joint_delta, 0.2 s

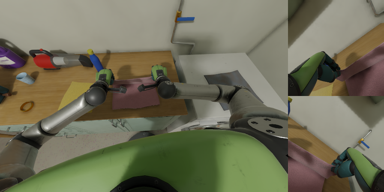R joints 38 46 -69 137 -10 -93 79, 465 -154 966, 43 -5 -90, 89 -12 44, 0, tips 17 37 125, 22 52 126, 5 49 126, -13 47 121, -27 49 109. L joints 34 39 -60 131 -5 -79 64, 492 93 968, 43 -5 -90, -90 11 -43, 0, tips 15 -36 124, 21 -51 126, 4 -50 125, -13 -47 122, -27 -49 110. Camera 112 -14 1431, 44 -10 -89, -22 -98 0

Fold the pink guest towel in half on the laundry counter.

R429506434502326515544500t503536482i497478490m499491495r500501500l500500500 L409530465516335556562500t505466483i498521490m501510495r500499500l499499500
